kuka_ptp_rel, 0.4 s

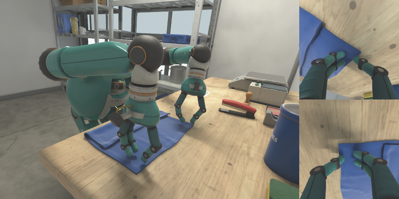R joints 114 72 -69 57 -86 102 12, 622 -411 930, -2 0 -100, -100 0 2, 21, tips 0 -20 146, 12 18 146, -12 19 147. L joints 133 11 -78 26 -72 82 78, 635 -146 931, 7 -29 -96, 83 55 -10, 20, tips 0 19 145, 12 -18 147, -12 -18 147. Torso joints 355. Camera 830 -675 1191, -54 77 -34, 80 59 7

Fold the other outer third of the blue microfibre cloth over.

R: PTP_REL {A1 -0.86, A2 -1.51, A3 -0.50, A4 -2.30, A5 -0.31, A6 -0.36, A7 -1.14}
L: PTP_REL {A1 -1.32, A2 -0.52, A3 0.05, A4 -0.67, A5 0.10, A6 -0.79, A7 -0.60}
L: GRIP(20.8)
